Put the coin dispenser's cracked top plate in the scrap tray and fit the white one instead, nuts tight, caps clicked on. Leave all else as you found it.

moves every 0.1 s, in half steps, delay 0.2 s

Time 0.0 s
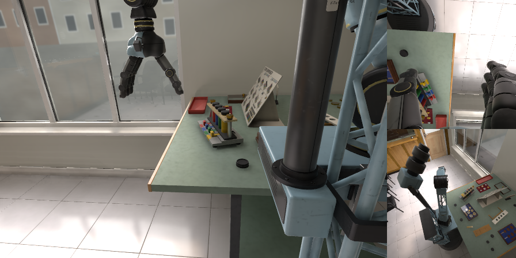C522 R463537431500600500401500513152t500408676i530590678m500590678r470590678e559417389

hold
Ri500503499r500503499
Ri500513494r500513494
Ri500520490r500520490
Ri500527483r500527483
Ri500521485r500521485
Ri500514489r500514489
Ri500507494r500507494
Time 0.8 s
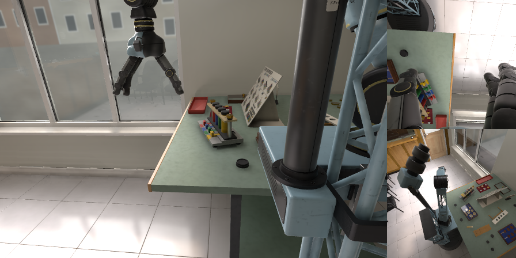C522 R463537431500600500401500513152t500407676i530618663m500590678r470618663e559417389

hold
hold
R505490503t500504500m500497500
R511474509500498500500t500507500m500493500
R527464522500496500500t500510500m500490500
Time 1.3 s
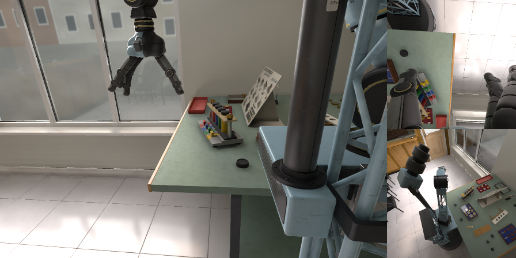C522 R463536431500600500401500513152t500408676i530624657m500589678r470624657e559416389

R546466536500494500500t500510499m500490499
R565474551500492500500t500509499m500490499
R579484562500490500500t500508500m500490500
R585492568499490502500t500507500m500490500
R586502566500490500500t500506500m500489500
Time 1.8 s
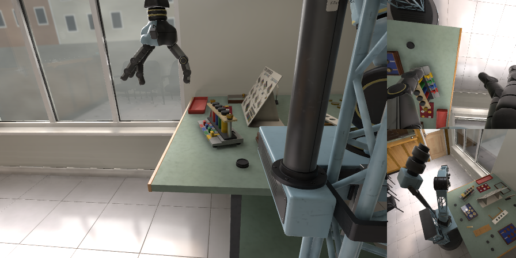C522 R477528443499600500400499506126t500423676i530625657m500573678r470625657e568413387

R587510565500490500500t500507500m500489500
R585514563500490500500t500507500m500489500
R585520563500490500500t500508499m500489500
R583524564500490500500t500508499m500489500
R581528563500490500500t500509500m500489498
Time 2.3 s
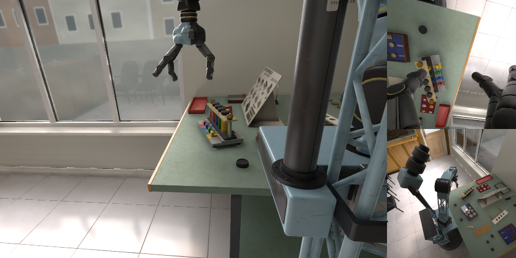C522 R500531461498600499400498496100t500433676i530625657m500556678r470625657e577412388

R581534563502490501500t500509500m500488492
R579542562503490499500t500510500m500488487
R575548561501490498500t500509500m500490485
R566558556500492500500t500509499m500496492
R559568549502494501500t500510494m500496495
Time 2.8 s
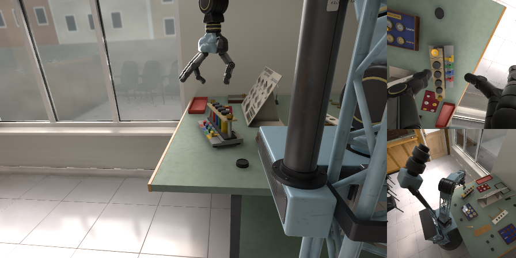C522 R522542478497600499401497486068t500445676i530625657m500536665r470625657e580414396

R544568535503494499500t500511489m500497498
R525562520t500511486
R512552507t500510487
R506538499t500508496i500499501m500495498r500499501
R502520497t500508502i500494505m500483493r500494505
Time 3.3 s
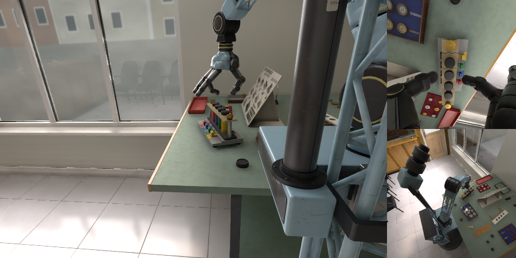C522 R532559486497600499402497482046t500462662i530625657m500532660r470625657e581419408

R500506500t500496502i500501500m500500501r500501500
Rt500498497
Rt500499497m500508503
Rt500501498m500504501
R499506497t500501499
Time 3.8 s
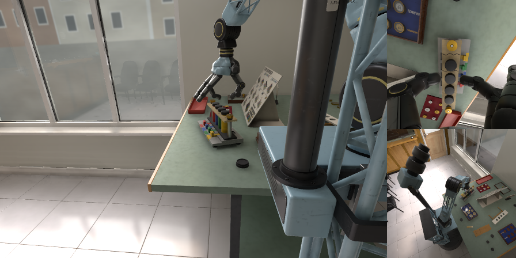C522 R532562486497600499402497482041t500465659i530624657m500530660r470624657e580419409

R499518497
R499528497
R499534497499500502500
R502536497
R504538498e487512518
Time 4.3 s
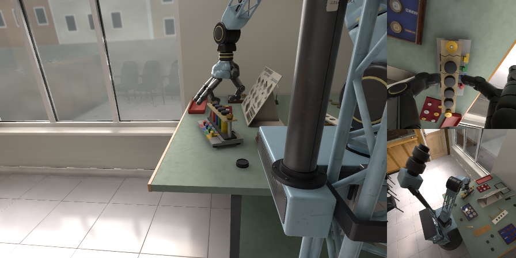C522 R532567486497600499402497482042t500466658i530625657m500531660r470625657e579421412

R501534498
R498530499
R501522498
R501516498
R500510500
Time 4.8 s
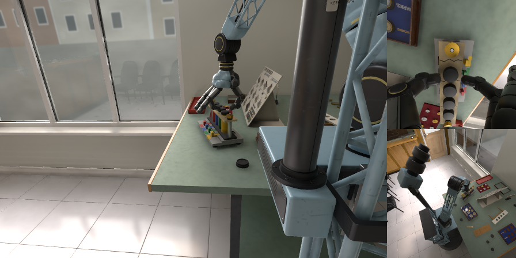C522 R532576485497600499402497482042t500466658i530625657m500531660r470625657e577424417

R500504500
hold
hold
Rt500502500m500499500
Rt500505500m500496500
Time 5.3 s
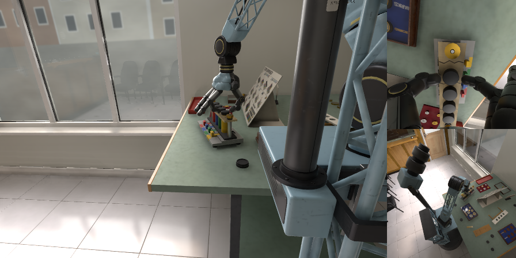C522 R532577485497600499402497482042t500466658i530625657m500531660r470625657e577424417

Rt500506500m500495500
Rt500505500m500495500
Rt500504500m500495500
Rt500498500m500495500
Rt500498500m500499500
Rt500502498i500497503m500495497r500497503
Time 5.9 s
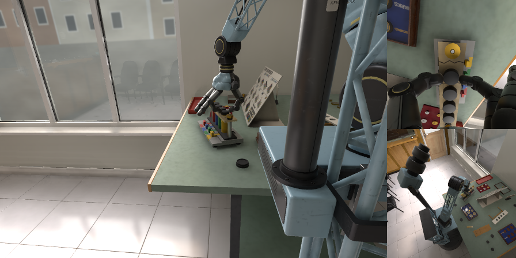C522 R532577485497600499402497482031t500471658i530625657m500526660r470625657e577424417

Ri500493506m500497498r500493506
Rt500504499m500496499
R500498500
R500498500i500496503m500496499r500496503
R500498500t500503499i500495503r500495503
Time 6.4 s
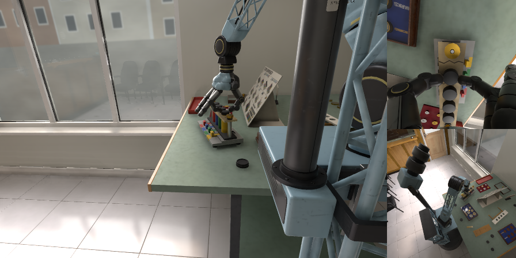C522 R532577485497600499402497482028t500472657i530619662m500523659r470619662e577424417

R502496501i500495503m500495498r500495503
R502494501i500497502r500497502
R500492500t500504499i500498502m500494498r500498502
R500490500t500505499i500497502m500493497r500497502
R500486500i500495503m500492497r500495503
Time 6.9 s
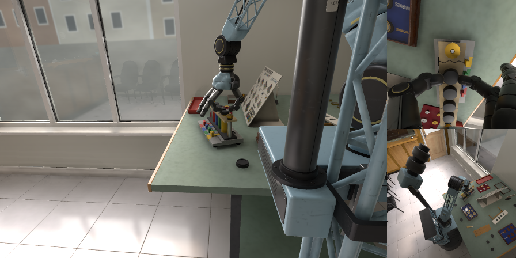C522 R532576485497600499402497482027t500472658i530613666m500523660r470613666e577424417

R500482500t500506498i500495503m500491496r500495503
R501476498i500495503m500490496r500495503
R503472499t500507497i500494503r500494503
R502476501i500494503m500489495r500494503
Rt500508496i500494503m500488494r500494503
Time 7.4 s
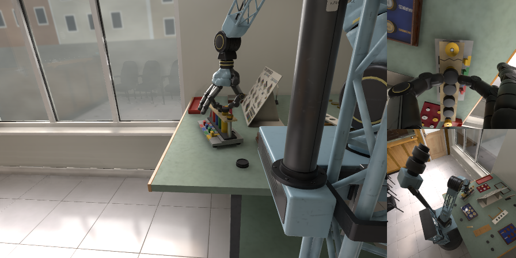C522 R532570485497600499402497482027t500472658i530605671m500523660r470605671e578421413

Ri500495503m500487494r500495503
Ri500495503r500495503
hold
R497492493t500509496i500497502r500497502
R489480484
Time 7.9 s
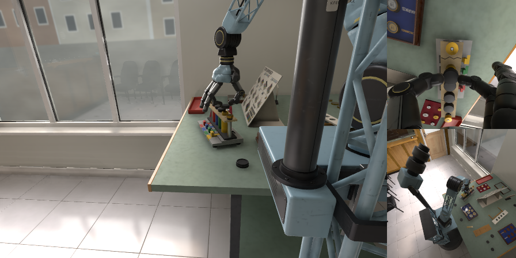C522 R532569485497600499402497482027t500472658i530598675m500523660r470598675e579421413

R478478467
R466488450499500502500
R455504436498500503500
R449516427500500504500
R449528420
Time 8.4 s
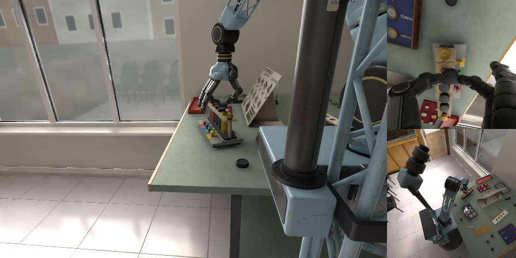C522 R526566477496600499402496482027t500472659i530596676m500523660r470596676e578418406

R449536420498500503500
R447548426
R450560433500500504500
R456572439500500504500
R463580446500498504500
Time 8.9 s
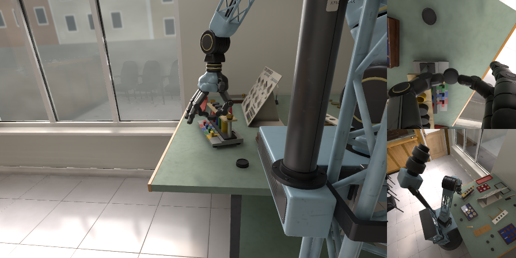C522 R512576456493600498402493482027t500472659i530596676m500523660r470596676e570419405

R470584457
R476586466499500502500
R486578477
R496564491501500503500
R502544497
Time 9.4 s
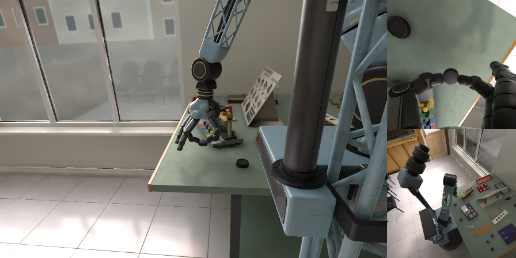C522 R503598444492600497402491482027t500472659i530596676m500523660r470596676e555429415

R504530498
R503516499
hold
hold
hold
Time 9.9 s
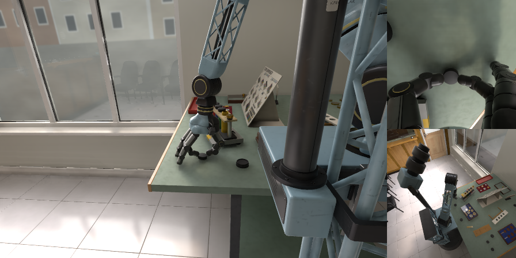C522 R504608443490600498402490482027t500473658i530596676m500523660r470596676e552433419

R500500500500502500500t500506497i500499500m500491496r500499500
Rt500502499i500499500m500497499r500499500
R500500500500502500500t500499500i500501500m500501500r500501500
R500500500500504500500i500501500r500501500
R500500500500504500500t500498500m500501500
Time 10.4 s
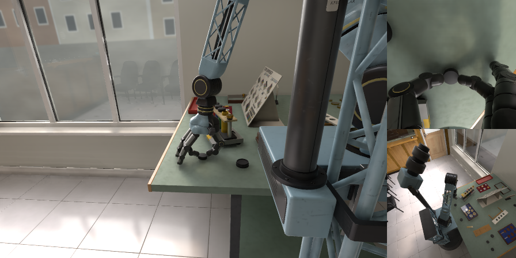C522 R504608443490600498402490483027t500473658i530595676m500523661r470595676e551433419

R500496500t500498500m500502500
R500480500500502500500t500496500m500504500
R502460501t500493500i500511494m500508500r500511494e517476473
R505442503t500495500i500517490m500506500r500517490
R507430511t500497500i500516490r500516490
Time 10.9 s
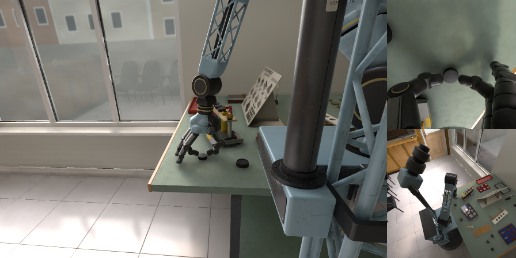C522 R503605443490600498402490486033t500470658i530596676m500527661r470596676e553430416

R512422529i500515489r500515489
R517416544499498497500i500513490r500513490
R524420555i500510492r500510492
R530426564m500500499
R539434572499498497500i500503498r500503498
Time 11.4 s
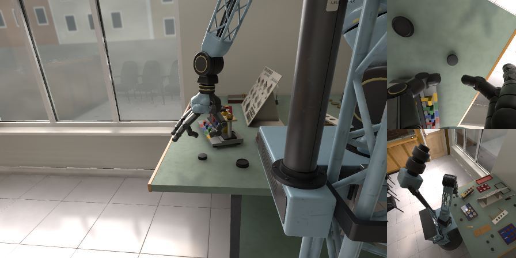C522 R507584450491600499402491485042t500466658i530620660m500531661r470620660e567421407

R542440579500498496500
R540448582500500496500
R541454585500500496500t500501500
R544464587
R544472587500498496500e507510526
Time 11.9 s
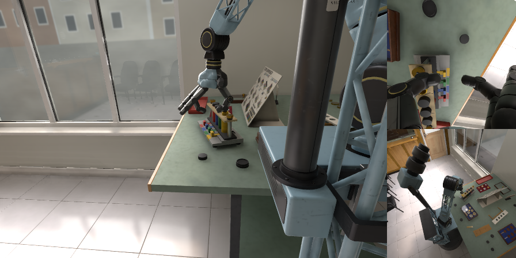C522 R517568471493600499402493484042t500466658i530625657m500531660r470625657e576419407

R539484584e501516532
R533496578500498496500
R530512561
R523526543
R510530521
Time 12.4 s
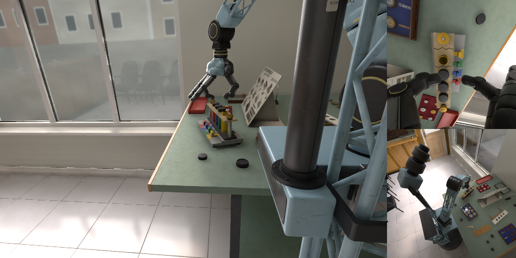C522 R528563493497600498402496482041t500466658i530625657m500531660r470625657e577424417

R503526507503500499500
R501516498
hold
hold
hold
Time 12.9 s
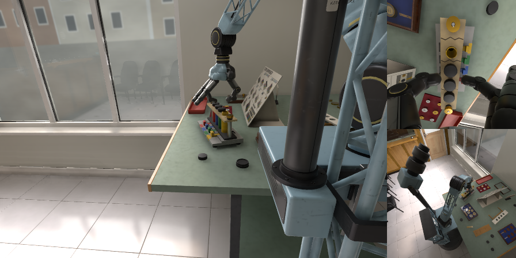C522 R530569497497600499402497482041t500466658i530625657m500531660r470625657e577426421

R500510500
R500522500
R500530500
R500528500
R500522500
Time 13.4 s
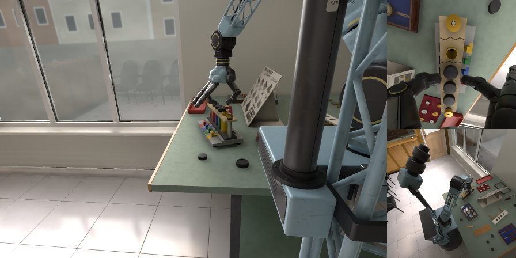C522 R530573498497600499402497482041t500466658i530625657m500531660r470625657e576427423

R500516500
R500508500
hold
hold
R500500500t500504500m500497500
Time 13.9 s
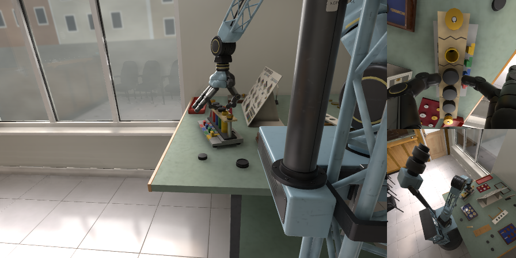C522 R530577498497600499402497482041t500466658i530625657m500531660r470625657e575429425

Rt500506500m500495500
hold
Rt500504500m500495500
Rt500498500m500495501
Rm500495500
Rt500499500m500499500
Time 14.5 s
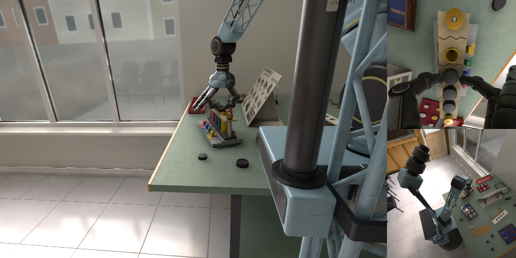C522 R530577498497600499402497482031t500471658i530625657m500526660r470625657e575429425

Rt500504498i500498501m500497498r500498501
Rt500504498i500496503m500497498r500496503
R503498499t500505498i500494505m500495498r500494505
R501496498i500494505r500494505
Rt500503500i500494505r500494505
R500494500i500494505m500494498r500494505
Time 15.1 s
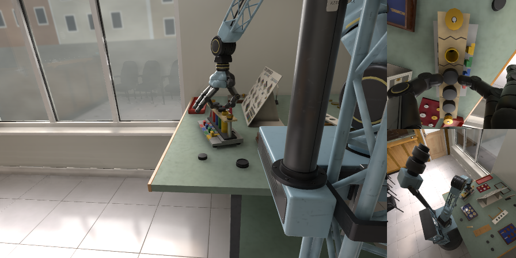C522 R530577498497600499402497482028t500472657i530620661m500523660r470620661e575429424

R500494500t500504499i500494504m500493497r500494504
R500492500t500505498i500495503m500492496r500495503
R501494498t500506498i500496503m500491496r500496502
R500490500i500494504r500494504
R500484500i500494504m500490496r500493504
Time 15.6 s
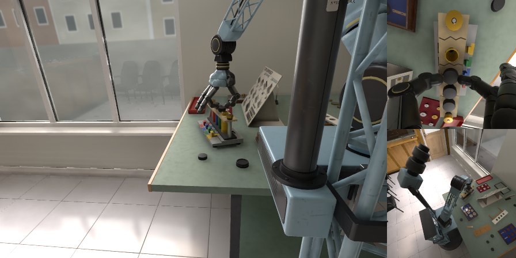C522 R530575498497600499402497482027t500472658i530611668m500523660r470611668e576428424

R500476500t500507497i500496502m500489495r500493504
R500472500t500508497i500496502m500488495r500494503
R502476501t500509496i500495502r500495503
R502488501i500494503m500487494r500494503
Ri500493503
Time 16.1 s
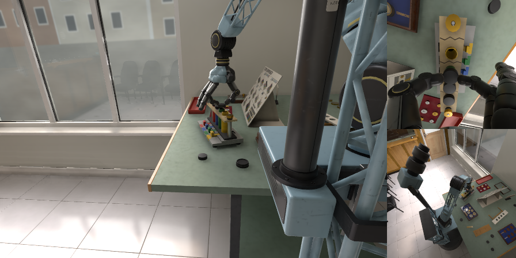C522 R529570497497600499402497482027t500472659i530604672m500522660r470602673e577426421

R500500500
Ri500496502r500497501
R496492495
R488478485
R474476470499500502500
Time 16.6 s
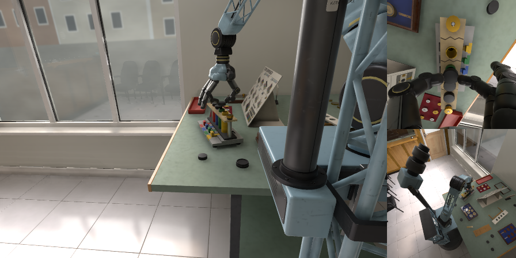C522 R530569497497600499402497482027t500472659i530596675m500523660r470596675e577426420

R459484453
R441500439499500502500
R427516428500500504500
R425530424
R428538426498500503500
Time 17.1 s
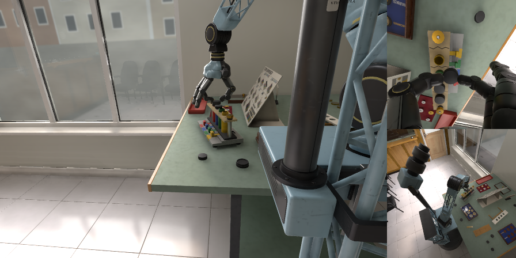C522 R519566486496600499402495482027t500472659i530595676m500523660r470595676e573423414

R432548428498500503500
R436556433500500504500
R441564436500500504500
R445570441500500504500e448524512
R456578451
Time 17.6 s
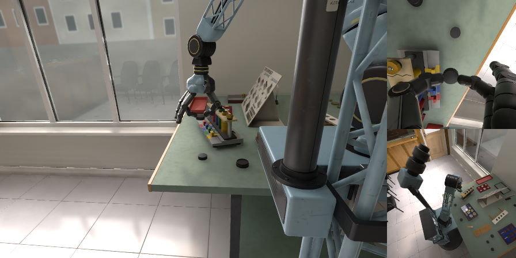C522 R500579466493600498402493482027t500472659i530595676m500523660r470595676e562426414

R464582463
R479580477501500503500
R490570486
R496554491
R500536496499500502500
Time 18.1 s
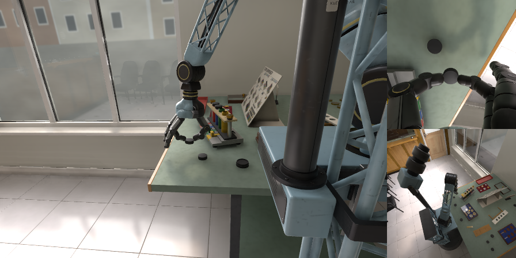C522 R490600456491600498402491482027t500472659i530595676m500523660r470595676e548436421

R502520501
hold
hold
hold
hold
